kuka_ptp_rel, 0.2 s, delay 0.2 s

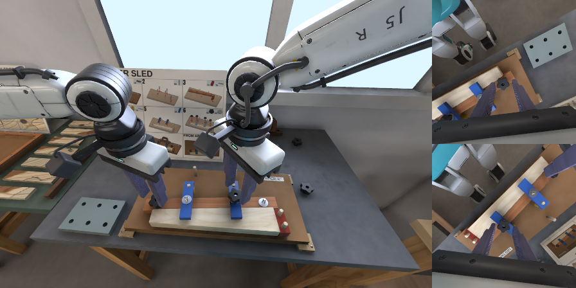R joints 139 10 -128 110 -45 57 124, 366 -40 103, 0 0 -100, 81 59 0, 44. L joints 107 46 -98 125 103 -87 -124, 354 161 85, 0 0 -100, 37 93 0, 44. Torso joints 325. Base. Camera 154 3 440, 74 2 -67, 3 -100 0

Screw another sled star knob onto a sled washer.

R: PTP_REL {A1 -3.10, A2 5.62, A3 -0.73, A4 -2.15, A5 -5.30, A6 2.23, A7 -11.32}
R: GRIP(52.2)
L: PTP_REL {A1 2.45, A2 3.11, A3 -1.39, A4 0.71, A5 0.84, A6 -0.36, A7 18.07}
SET_torso({t1 -1.1})
